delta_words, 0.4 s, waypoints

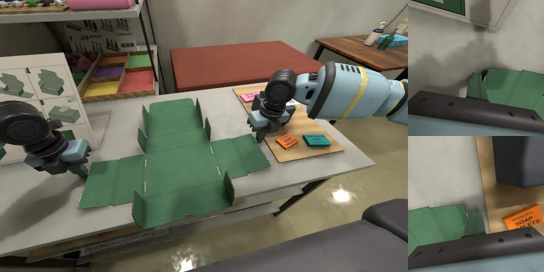R 200 410 351, 0 100 0, 97 0 24, 0. L -362 410 216, 0 100 0, 97 0 23, 0. Base. Head -13 48. Camera 423, 0 75 67, 100 0 0

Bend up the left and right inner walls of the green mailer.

R left 20 up 30 tipnear 2 tipleft 9 L right 20 up 30 away 10 tipaway 2 tipright 9 open 1 B500500500
